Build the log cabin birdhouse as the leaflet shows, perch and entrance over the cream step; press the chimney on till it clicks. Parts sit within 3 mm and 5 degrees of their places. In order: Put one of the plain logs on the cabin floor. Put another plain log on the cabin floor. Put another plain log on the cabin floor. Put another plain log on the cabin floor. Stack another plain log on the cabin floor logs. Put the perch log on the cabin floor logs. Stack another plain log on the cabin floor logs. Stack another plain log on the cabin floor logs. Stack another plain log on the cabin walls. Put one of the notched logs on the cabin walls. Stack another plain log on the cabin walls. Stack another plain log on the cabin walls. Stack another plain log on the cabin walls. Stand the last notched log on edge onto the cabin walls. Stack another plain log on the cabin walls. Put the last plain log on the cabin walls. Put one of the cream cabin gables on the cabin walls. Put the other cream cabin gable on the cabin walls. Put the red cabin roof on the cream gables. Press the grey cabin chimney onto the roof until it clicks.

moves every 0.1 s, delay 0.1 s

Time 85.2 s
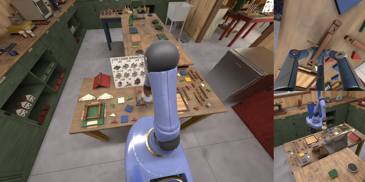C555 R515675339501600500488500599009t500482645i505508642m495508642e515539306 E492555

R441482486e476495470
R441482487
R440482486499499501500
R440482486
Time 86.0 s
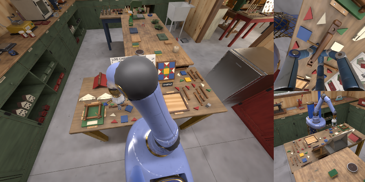C555 R463659328501600499488501599009t500482645i505508642m495508642e497537284 E492555

R440486487
R440491486499499501500e473514493
R439496486
R440501486
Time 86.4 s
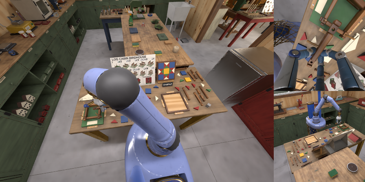C555 R436654322501600498487502599009t500482645i505508642m495508642e487542281 E492555

R443504487
R450505489
R467504493
R482502496499499501500
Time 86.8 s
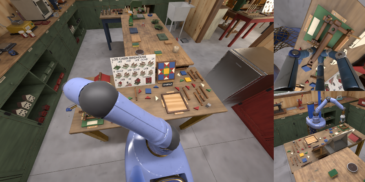C555 R413656316501600498487502599009t500482645i505508642m495508642e473552280 E492555

R493501499
R498501500500500501500
R499500500
hold
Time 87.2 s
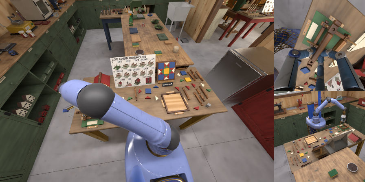C555 R410656315501600497486503599009t500482645i505508642m495508642e471555280 E492555

hold
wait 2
R501504498
R502509495500501501500
R502511494
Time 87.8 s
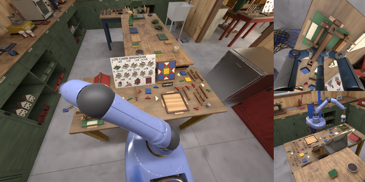C555 R410657315500600497486503599009t500482645i505508642m495508642e470555280 E492555

R501510495
R501509497
R501508499
R500508500
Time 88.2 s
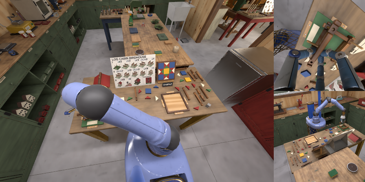C555 R411661313500600497487503599009t500482645i505508642m495508642e470555279 E492555

R500508501
hold
R500501500
hold
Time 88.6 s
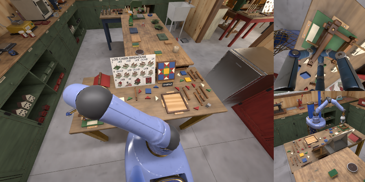C555 R411664313500600497487503599009t500482645i505508642m495508642e469557280 E492555

hold
R500512500
R500523500
R500528500
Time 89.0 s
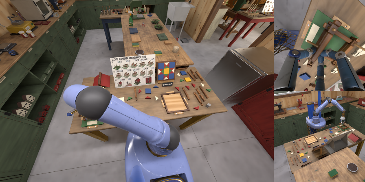C555 R411668313500600498487502599009t500482645i505508642m495508642e468557280 E492555

R500527499
R500522500m524481478
R500515500
R500507500
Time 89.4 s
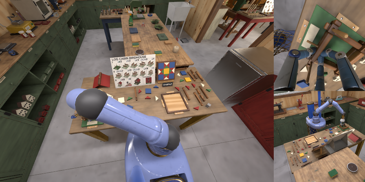C555 R411679313500600498487502599009t500482645i505508642m495508642e464563282 E492555

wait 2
Rt500515492i487490490m513490490
R499501500t500501500i499500500m501500500
R499500501t500499500i501500500m499500500
R498500501t500499500i501501500m499500500
R498500501t500499499i501500499m499500499
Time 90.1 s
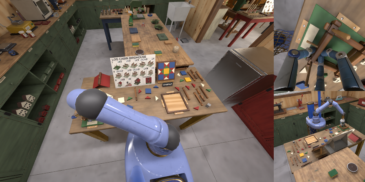C555 R410679313500600497487502599013t500480646i506509642m493509643e463564282 E492555

R499496501t500498500i502501500m499501500
R500484501t500492500i511504502m490504502
R500471501t500490500i513504503m487504503e508486493
R500459500t500494500i512503503m487503503e512482491
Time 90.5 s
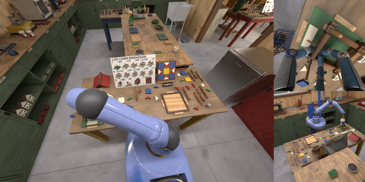C555 R410675314500600498487502599025t500474646i513511643m487511644e464563282 E492555

R502452501t500500501i508502503m492502502
R510454506500496500500i505501502
R519462513500490499500m497501501
R534481525500482499500
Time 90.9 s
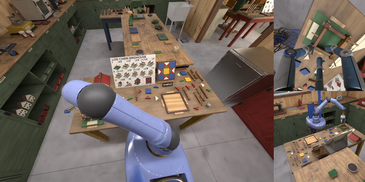C555 R411658315499600498485502599039t500471647i523514646m478514646e472553279 E492555

R546498534500475499500
R552507537500472499500
R552510537501472500500i501500500
R552513537501472500500
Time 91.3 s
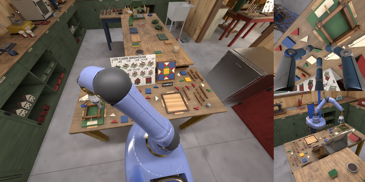C555 R432655330500600498448502585040t500472647i524514647m476514647e482546286 E492555

R552516537501472499500
R551517536501473499500
R550516536501473500500
R551516536501472500500e517503526
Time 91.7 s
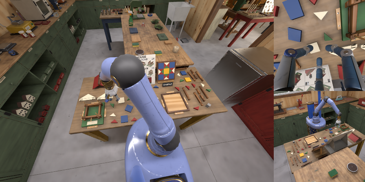C555 R455662345500600499418501557040t500472647i524514647m476514647e491545297 E492555

R552517536501472499500
R552517536501472499500
R551516536500473500500
R548515534500475500500
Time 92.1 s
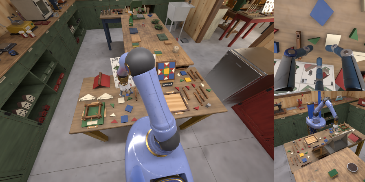C555 R477669361500600500402501518040t500472647i524514647m476514647e500547310 E492555

R542513529501478500500
R528509519501484500500
R516504511501491500500
R507502505
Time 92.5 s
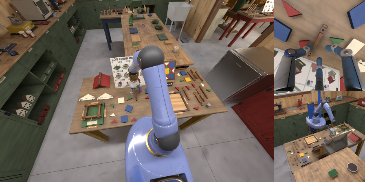C555 R492674372500600500401500490040t500472647i524514647m476514647e510551320 E492555

R502501502500499500500
hold
hold
hold
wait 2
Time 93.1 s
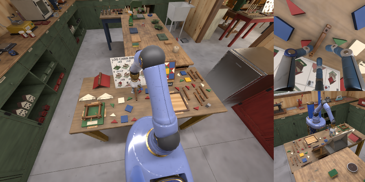C555 R493675373500600500401500488040t500472647i524514647m476514647e511551321 E492555

R501510496
R501521492
R500523494
R500520497
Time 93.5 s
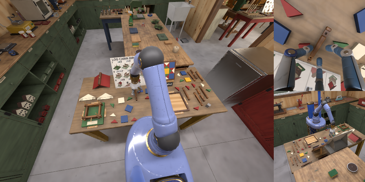C555 R493680371500600499401500488040t500472647i524514647m476514647e510553323 E492555

R500517498
R500515499
R500509500
hold
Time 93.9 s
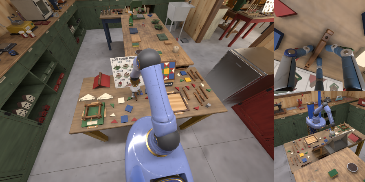C555 R493687370500600499401500488040t500472647i524514647m476514647e509557327 E492555

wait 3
Rt500506500i495497500m505497500
Rt500512500i490495500m510494500
Rt500512500i489494500m511494500
R500500500t500508497i490494496m510494496
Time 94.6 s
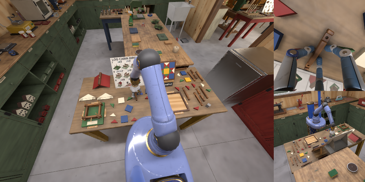C555 R493688370500600500401500488030t500478647i520512647m480512647e509558327 E492555

Rt500517490i479487486m521487486
Rt500526483i472482477m527482477
R498492499500501500500t500527484i479483483m521483483
R495478498500504500500t500528483i478482480m522482480
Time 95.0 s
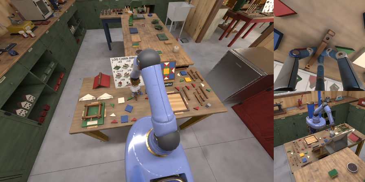C555 R493688370500600500401500488011t500482646i507509642m493509642e509558327 E492555

R484470492500515500500t500528482i478482479m522482479
R467472484500530499500
R454476479500541499500e465489468
R450477478500544500500m523481478e465492467
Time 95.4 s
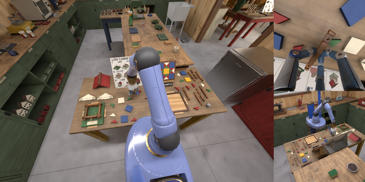C555 R486677367500600500401500512009t500483645i505509642m495509642e504552319 E492555

R451478477500545500500
R451478477499545500500
R450479477499545500500
R450479477499546500500
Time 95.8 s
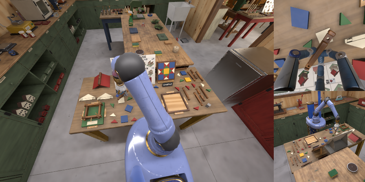C555 R464667357501600500430501572009t500483645i505509642m495509642e491549304 E492555

R451479477500546501500
R451479477500545501500
R451482477499545500500
R451488477499545500500
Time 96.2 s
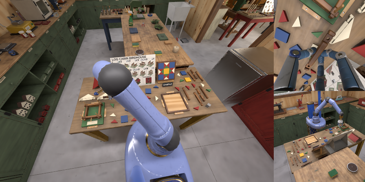C555 R443658347500600499491501600009t500483645i505509642m495509642e481549292 E492555

R451493477500545501500e474516477
R451496477500546501500
R452500477500546501500
R451503478500546501500
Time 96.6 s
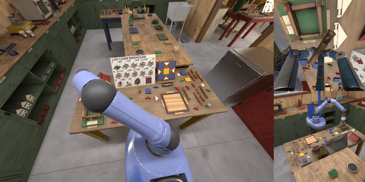C555 R421654337500600499556501583009t500483645i505509642m495509642e470556283 E492555

R453504478500543501500
R458505480500539501500
R469504485500530502500
R481503491500519502500
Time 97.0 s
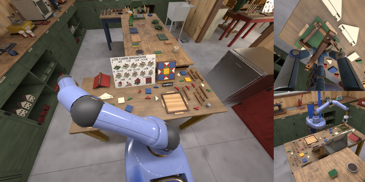C555 R401655328499600500595501532009t500483645i505509642m495509642e460568277 E492555

R491501496500510501500
R496500498
hold
hold
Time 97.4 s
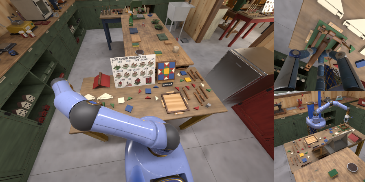C555 R395656325498600500599502514009t500483645i505509642m495509642e457572276 E492555

hold
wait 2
R500500500500501500500
hold
hold
